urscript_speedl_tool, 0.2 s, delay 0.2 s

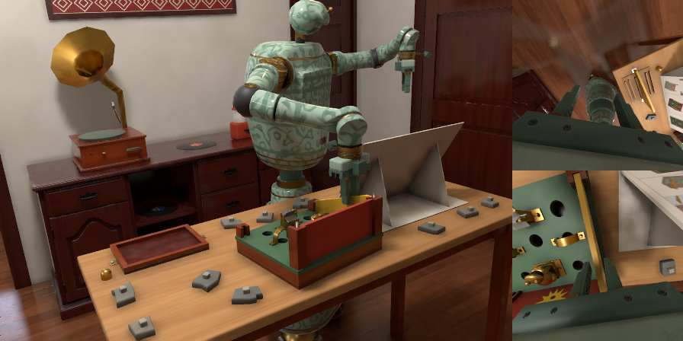R 231 430 1121, 0 100 1, 81 -1 59, 24. L 614 233 1841, 0 100 0, -17 0 -99, 62. Base. Camera 555, -2 29 96, 100 6 0

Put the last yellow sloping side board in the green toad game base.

speedl(in_tool([-0.004, -0.001, -0.165, 0.00, 0.00, 0.00]), a=5) # right
rq_move(199) # right
speedl(in_tool([0.000, 0.000, 0.000, 0.00, 0.00, 0.00]), a=5) # left
rq_move(111) # left
set_base([0.000, 0.000, 0.00])
